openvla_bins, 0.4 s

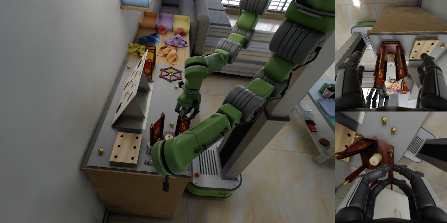R 81 22 810, -7 67 74, 90 -28 34, 0, tips 19 -5 145, 18 7 146, -18 7 145, -18 -6 145. L -1 180 664, -3 30 95, -99 -14 1, 126, tips 18 74 147, 18 -74 147, -18 -74 147, -18 74 147. Base. Camera 1645, 8 -67 -74

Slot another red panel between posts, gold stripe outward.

127 134 134 128 128 128 0 128 128 128 128 128 128 128 128 128 128 128 128 128 128 128 128 128 128 255 128 128 128 128 128 128 128 128 128 128 128 128 128 128 128
